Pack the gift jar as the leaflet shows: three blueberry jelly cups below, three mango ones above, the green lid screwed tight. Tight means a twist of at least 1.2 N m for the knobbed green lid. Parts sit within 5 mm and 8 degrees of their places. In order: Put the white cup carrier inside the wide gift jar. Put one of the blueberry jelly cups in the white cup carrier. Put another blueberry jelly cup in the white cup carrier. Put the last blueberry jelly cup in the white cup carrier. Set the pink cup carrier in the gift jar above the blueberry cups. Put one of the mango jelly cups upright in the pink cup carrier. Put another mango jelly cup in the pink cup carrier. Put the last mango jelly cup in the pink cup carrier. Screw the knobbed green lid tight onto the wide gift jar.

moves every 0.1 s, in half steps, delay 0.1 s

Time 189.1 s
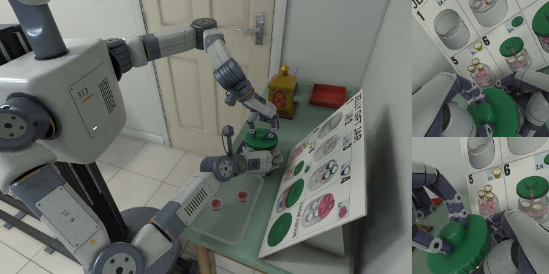C538 R531640403523546586597500474088t515492624i521596625m504595625r487590622l473590609e442626306 L532626408500600500406500534027t517475624i524433625m505433625r490459558l479460552e488570498

L500508500499568502500
L500508500499562502500r499499499l500499499
L500510500500560500500
L500510500499560502500
L498508499499560502500
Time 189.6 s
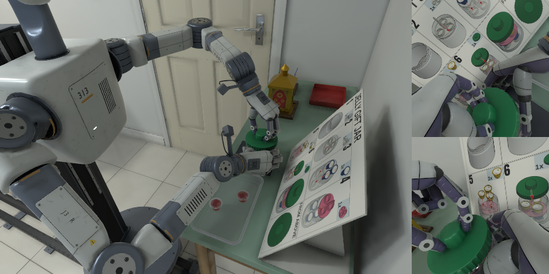C538 R531640403523546586597500474088t515492624i521596625m504595625r487590622l473590609e442626306 L532626408501600500437500577026t519475624i524432625m505434625r490458556l478459551e484571503

L496510498499560502500
L496510498502562501500t493466486r500499499l500499500
L494510498501556503500
L494510498501540503500t488467487m501511495
L494510500501526503500t485467487i499520493r500499500
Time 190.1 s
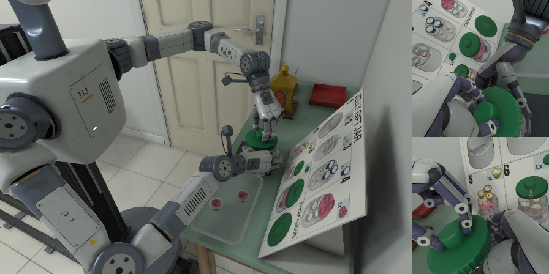C538 R531640403524546586596500474088t515492624i520596625m504595625r487590621l473590609e442626306 L532626408501600499477501597024t527474623i523432625m504437624r490457556l478458551e486574501

L492510499501522503500
L492510499501522503500t482467486
Rt500535503 L493510497503520503500
L492510499504520502500t481467486
R500500500500500500500 L502500501500498500500
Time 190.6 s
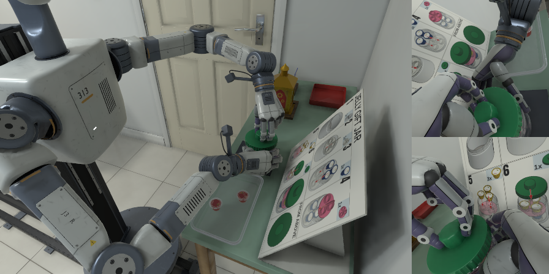C538 R531640403524546585596500473088t516492624i520596625m504595625r487589621l473590609e442627306 L532626408501600499489501599024t528473623i523432625m504437624r490457556l478458551e487576500

hold
Rt498535502i501476500r501496501
L498502499
Lt482468486i498519494m502512494
Rt496535502r500498500 Lt488478493i499513497m501508497
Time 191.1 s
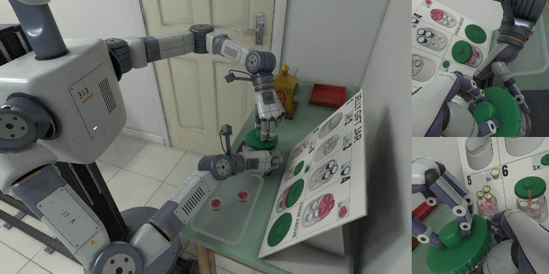C538 R531640403526546585596499471088t517493624i521596625m504594625r487589622l473590609e441628307 L533626408501600499486501599024t526473623i524432625m504436624r490457556l478458551e486575501

L500500500t496495499i500503499m500502499
L498496499500500500500t500502500i500499500m499499500
L496490498500486500500t499503500i500497500m500496500
L492488499500468500500t497506500i500494500m500492500r500501501l500500501
L494490500499446502500t492515500i499485500m501482500r500502504l500502503
